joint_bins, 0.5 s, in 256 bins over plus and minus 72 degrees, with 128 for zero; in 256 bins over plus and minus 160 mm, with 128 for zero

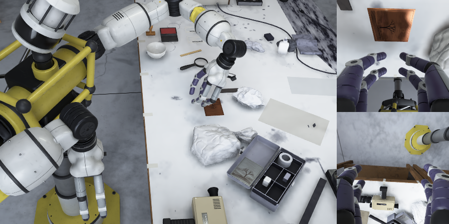R joints 125 49 -91 116 -58 102 122, 499 -300 283, 0 0 -100, -62 79 0, 202, tips 29 -117 235, 29 116 235, -29 116 235, -29 -116 235. L joints 116 61 -115 95 -55 98 -24, 578 489 87, -35 -24 -90, 55 -83 0, 42, tips 29 34 235, 29 -34 234, -29 -34 234, -29 34 235. Torso joints 580. Camera 1038 -827 1413, -30 62 -72, 89 46 3

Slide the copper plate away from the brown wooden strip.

128 128 128 128 128 128 128 255 128 128 128 128 128 128 128 128 128 128 128 128 126 128 128 128 127 127 128 53 128 128 128 128 128 128 128 128 128 128 128 128 128
